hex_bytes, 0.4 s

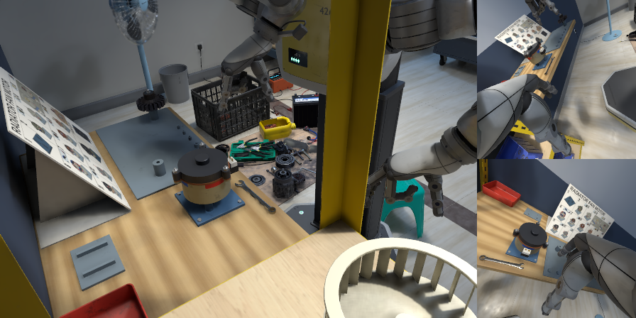R -17 386 785, 0 100 0, -97 0 -24, 71, tips 9 -10 133, 16 107 136, 7 47 80, -11 43 71. L 267 501 549, 0 100 1, 95 0 -31, 104, tips 9 10 133, 26 -112 134, 7 -112 135, -11 -43 71. Base. Camera 553, -5 56 82, 100 8 0

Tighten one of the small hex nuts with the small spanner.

done
